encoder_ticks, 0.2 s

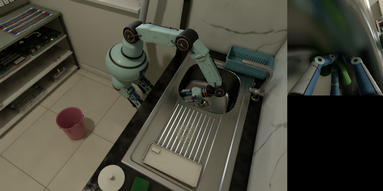R joints 8 61 65 -20 98 -134, 381 -155 749, -82 -24 -52, -47 80 38, 6, tips 0 0 146, 3 16 146, -15 7 141. Torso joints 182. Base. Camera 543 -958 1714, -31 56 -77, 88 47 -1
2145,2747,2785,1820,3164,523,6,0,0,146,3,16,146,-15,7,141,182,0,0,2048

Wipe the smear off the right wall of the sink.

2125,2733,2814,1734,3134,501,14,0,23,130,-19,-11,123,0,0,132,182,0,0,2048
